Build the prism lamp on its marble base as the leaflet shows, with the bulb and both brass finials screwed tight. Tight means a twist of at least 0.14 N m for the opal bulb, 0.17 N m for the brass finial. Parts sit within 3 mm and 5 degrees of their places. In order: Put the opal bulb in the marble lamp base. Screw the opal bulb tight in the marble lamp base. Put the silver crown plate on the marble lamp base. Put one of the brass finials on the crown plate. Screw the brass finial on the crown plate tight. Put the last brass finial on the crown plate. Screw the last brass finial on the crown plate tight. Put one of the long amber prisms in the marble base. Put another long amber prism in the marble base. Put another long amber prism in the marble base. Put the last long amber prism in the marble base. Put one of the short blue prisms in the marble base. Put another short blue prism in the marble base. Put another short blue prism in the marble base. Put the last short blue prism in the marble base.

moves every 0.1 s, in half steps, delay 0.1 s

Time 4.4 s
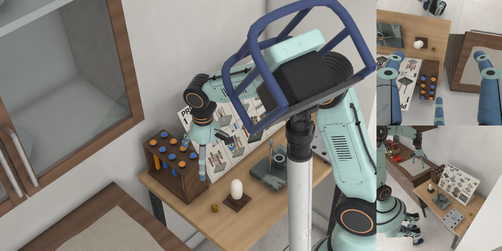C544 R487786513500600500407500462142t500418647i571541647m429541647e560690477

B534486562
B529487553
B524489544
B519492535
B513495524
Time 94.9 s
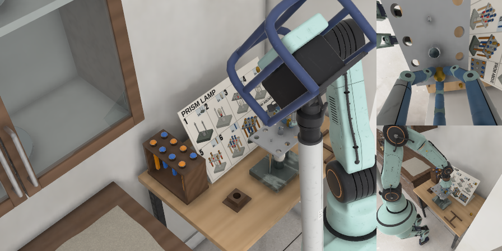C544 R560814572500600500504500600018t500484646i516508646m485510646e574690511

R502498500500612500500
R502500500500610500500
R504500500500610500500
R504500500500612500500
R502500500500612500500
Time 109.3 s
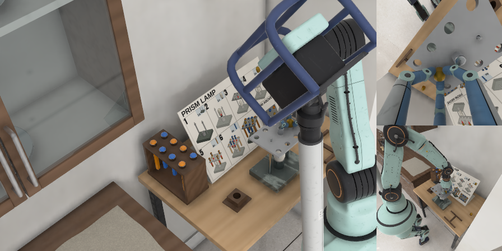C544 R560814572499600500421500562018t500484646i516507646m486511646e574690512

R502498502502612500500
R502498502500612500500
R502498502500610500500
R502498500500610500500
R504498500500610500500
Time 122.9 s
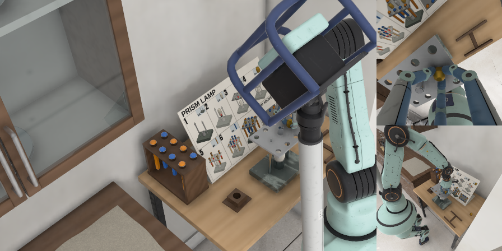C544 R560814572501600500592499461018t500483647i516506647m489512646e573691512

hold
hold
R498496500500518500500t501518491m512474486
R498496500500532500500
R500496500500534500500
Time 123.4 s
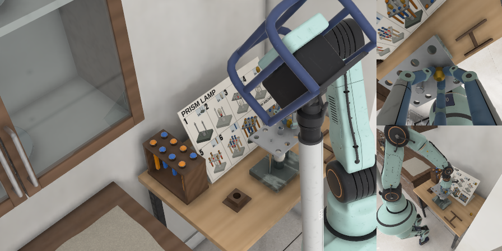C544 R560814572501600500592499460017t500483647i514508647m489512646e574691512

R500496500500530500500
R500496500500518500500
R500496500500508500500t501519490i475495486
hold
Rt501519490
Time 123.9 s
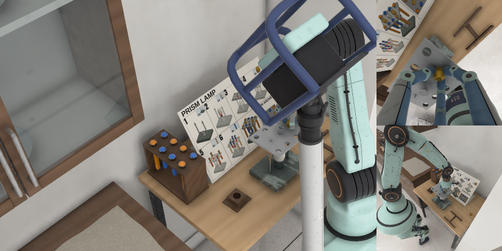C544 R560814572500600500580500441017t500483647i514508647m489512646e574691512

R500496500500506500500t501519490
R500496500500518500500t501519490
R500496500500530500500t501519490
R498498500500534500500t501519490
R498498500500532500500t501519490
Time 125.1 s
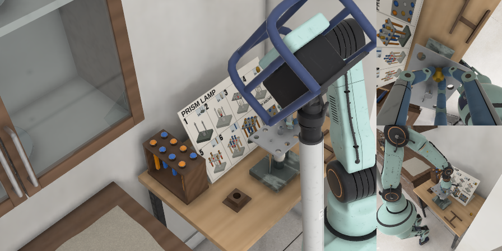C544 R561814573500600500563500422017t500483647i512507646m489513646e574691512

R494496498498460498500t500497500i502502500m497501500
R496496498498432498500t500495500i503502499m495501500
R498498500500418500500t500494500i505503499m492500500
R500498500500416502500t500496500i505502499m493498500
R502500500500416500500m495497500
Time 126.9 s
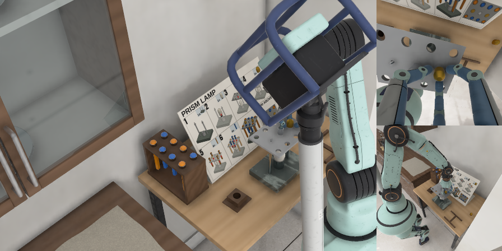C544 R560814572501600500589499545032t500476646i521512646m480512647e574690512

hold
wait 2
Rt500504500i497498500m504498500
hold
Rt500504500i496498500m504497500
Rt500504500i496498500m504497500
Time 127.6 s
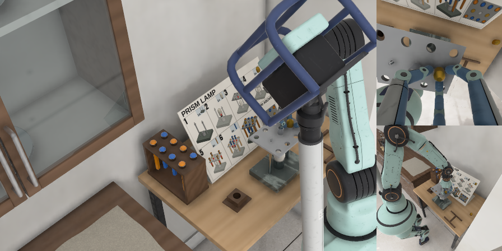C544 R560814572501600500589499545027t500479646i519511646m482511647e574691512

Rt500504500i496498500m504497500
Rt500504500i496497500m500500499
Rt500503499i495497498m506497497
Rt500510495i486492492m516491491
R500500500t500514493i482490489m520488489
Rt500513493
Ri484490490
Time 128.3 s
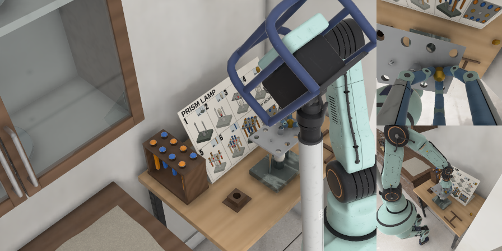C544 R560814572501600500589499545018t500483646i515509646m485509646e574691512

R500498502500504500500m517490490
R500498502500508500500
R500498500500514500500
R498498500500524500500t500515493i482489489m520488488
R498498500500540500500t500516492i480489488m520487487
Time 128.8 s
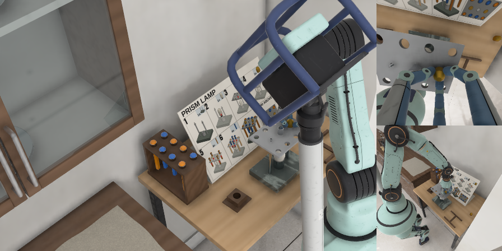C544 R560814572501600500593499538018t500483646i515508646m486509646e573691512

R500498502500550500500t500514493i482491490m517487489
R500498502500552500500t500515492i479491488m518484488
R500498502500552500500t500518490i475492485m518481485
R500498502502552500500t500519490i473493485m518479485
R500498504502554500500i472495484m516477485
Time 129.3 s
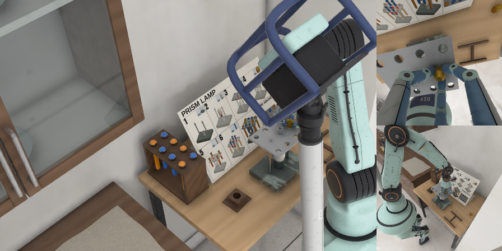C544 R560815572501600499600499494018t500483646i517504646m490513646e573691512

R500498502500554500500i473496485m516475485
R500498498500542500500i474499486m516473484
R500496498500520500500
R500496498500506500500i473502486m515472483
Ri472504486m515471483
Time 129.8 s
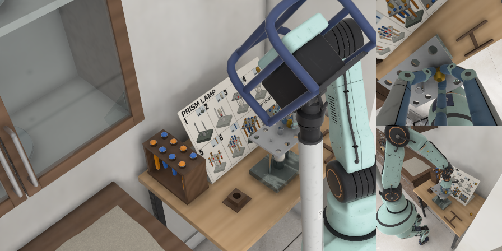C544 R560815572500600499592499461017t500484646i516501645m489514646e573691512

hold
Rt500509495i485502494m511488492
Rt500501500i500499500m501501500
Rt500498500i502501500m499502500
Rt500496500i503502500m496502500
Rt500489500i507508500m489503500
Rt500486500i510511500m487502500
Rt500491501i507511501m489500501
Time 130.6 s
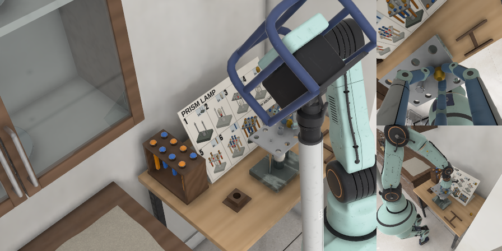C544 R560814572500600499592499461027t500478646i521504645m485516646e574691512

Ri503507501m494499500
hold
Rm499499500
R502488500i499501500
R502466500
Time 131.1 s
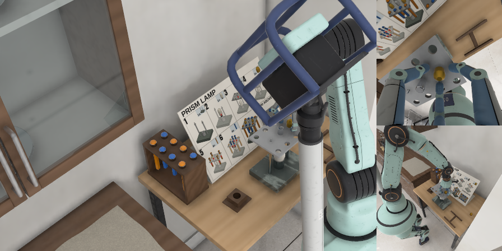C544 R560814572500600499592499461045t500469647i527514646m474516646e574691512

R510460518500488500500
R526472548500464500500
R536498576500440500500
R542524586500424500500
R540540584500416500500
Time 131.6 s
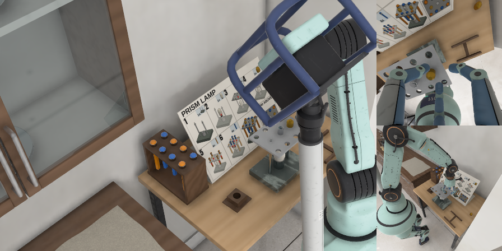C544 R565808581500600500599500485045t500469647i526515646m474515647e575691514

R536542574500412500500
R532540566502412500500
R530538564502414500500
R528536564502412500500
R528536562502412500500
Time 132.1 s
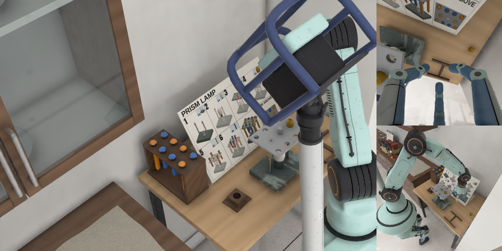C544 R574818602500600499579500561045t500469647i526515646m474515647e577702534

R530536562502414500500
R530536562502414500500
R530538562502412500500
R532544564502412500500
R530556564502412500500
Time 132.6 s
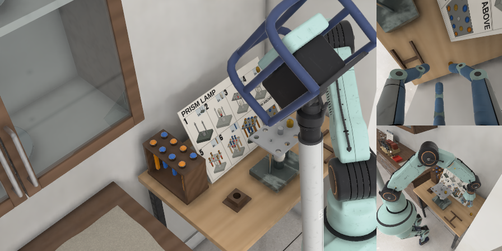C544 R582828619500600500509500600045t500469647i526515646m474515647e581715548

R528568560502414500500
R524578550502424500500
R516582536502438500500
R508568520502460500500
R504542508502482500500
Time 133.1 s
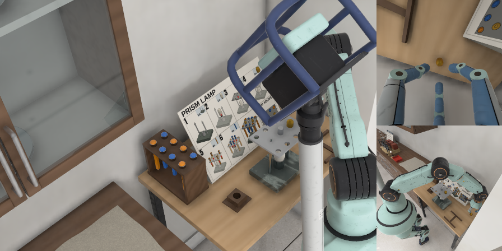C544 R588845633499600500444500583045t500469647i526515646m474515647e585736562

R502520502502494498500
R502510500
R500506500500500500500
hold
R502502498
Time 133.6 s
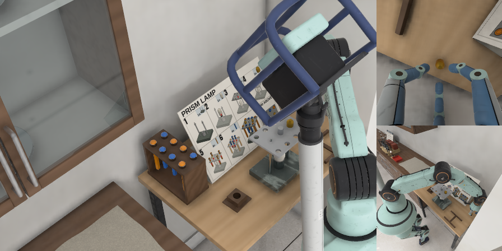C544 R589854635500600500433500574045t500469647i526515646m474515647e585741564

hold
R500500500
hold
hold
R498512500
R496524500
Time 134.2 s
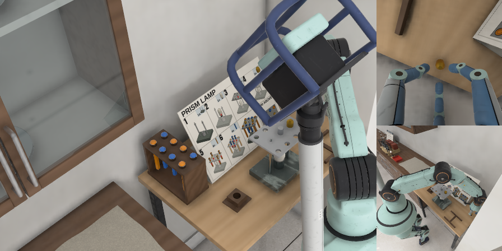C544 R590854635500600500433500574045t500469647i526515646m474515647e585741564

R496534500
R498536502
R498530500
R498520500
R500512500
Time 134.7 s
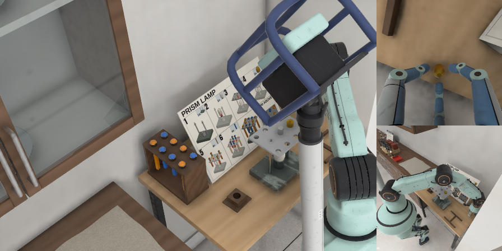C544 R589862635500600500433500574045t500469647i526515646m474515647e585746566

R500506500
hold
hold
hold
Rt500506500i496498500m504497500
hold
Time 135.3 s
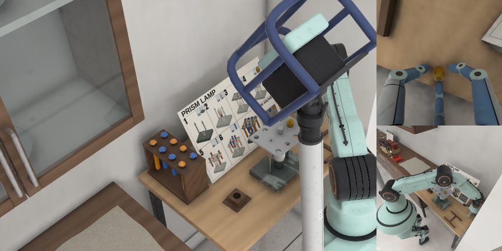C544 R589864635500600500433500574045t500470647i526515646m474515647e585747566

Rt500506500i496498500m504497500
Rt500506500i496498500m505498500
Rt500506500i496498500m505498500
Rt500506500i496498500m505498500
Rt500506500i496497500m505497500
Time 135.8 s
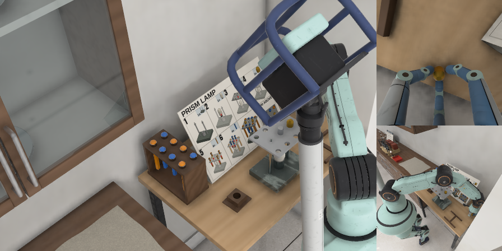C544 R589864635500600500433500574028t500480647i520512646m481511647e585747566

Rt500506500i496497500m504497500
Rt500506500i496497500m505497500
Rt500504498i496498498m505497498
Rt500510494i488493494m512493493
Rt500516491i481489489m519489488
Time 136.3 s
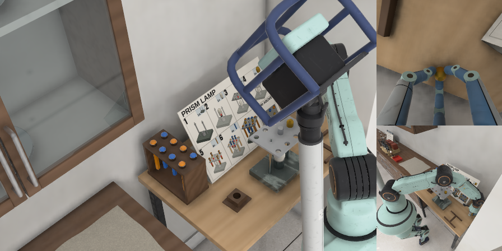C544 R589863635500600500433500574020t500484648i517510647m484509647e585747566

Rt500517491i480489488m520488487
hold
R500492500t500515492
R500482498
R500468498
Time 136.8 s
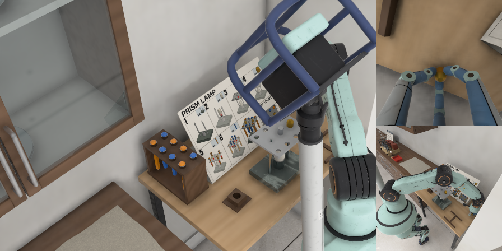C544 R589862635500600500433500574018t500485646i516509646m485509646e585747566

R502456498
R502454498
R500464500
R500478502
hold
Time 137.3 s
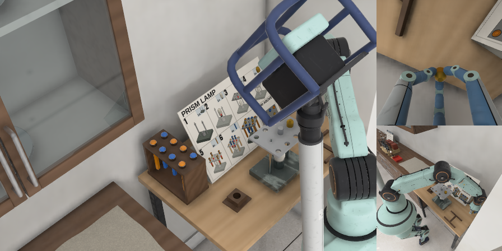C544 R589852634500600501433499574018t500485646i516509646m485509646e585740563

hold
hold
R500478502
R498452502500498500500
R496422498500490500500
R494406490500480500500
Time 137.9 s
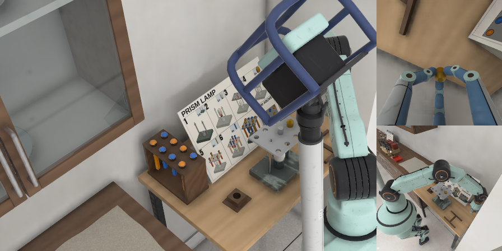C544 R589847635500600500433500574018t500485646i516509646m485509646e585736562

R482404472500466500500
R470418450498452500500
R458430432498440500500
R450442420498430500500
R448454414500422498500i481491489m520487487
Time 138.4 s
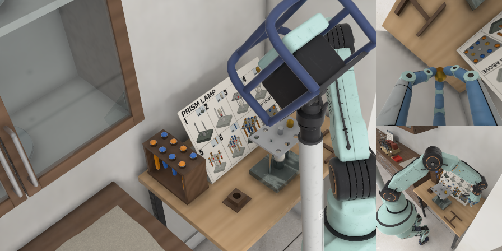C544 R583824625500600501411500545018t500485646i516509646m485509646e581717550

R448464416498418498500
R448468418498416500500
R448470420498416500500
R450470420498416500500
R450470418498416500500
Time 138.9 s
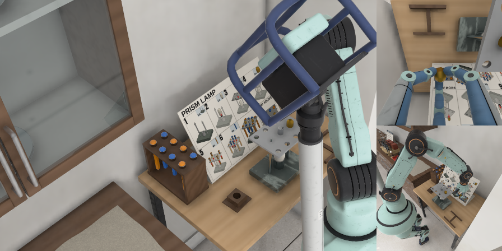C544 R569814602500600501404501471018t500485646i516509646m485509646e575701531

R448472418498416500500
R448470418498418500500
R446466416498420500500
R446464412498424500500
R448470410498432500500
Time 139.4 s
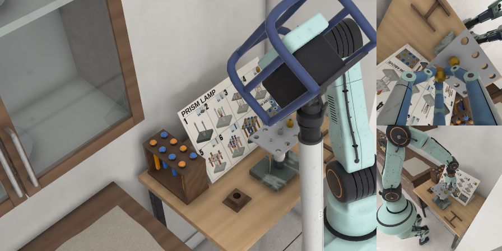C544 R555806579500600501453501411018t500485646i515509646m485509646e573690511

R448476412498440500500
R452494424498452500500
R460512440498464502500
R476520466498482502500
R490520488498494500500
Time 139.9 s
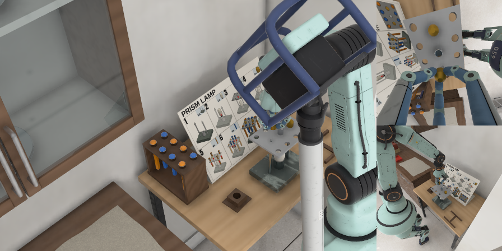C544 R543802559501600501500501400017t500485646i515509646m485509646e575686497

R500514498
R500508500498500502500
Rm521489487
hold
R500500500
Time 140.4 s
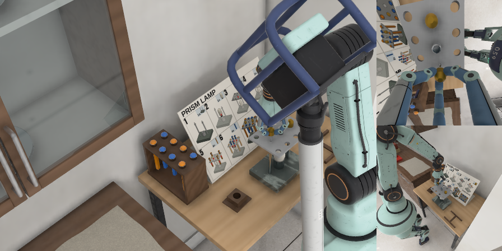C544 R541806556500600500506500400017t500486646i515509646m485509646e574686498

hold
hold
R502512500
R502524500
R502530500502500500500
R502526500
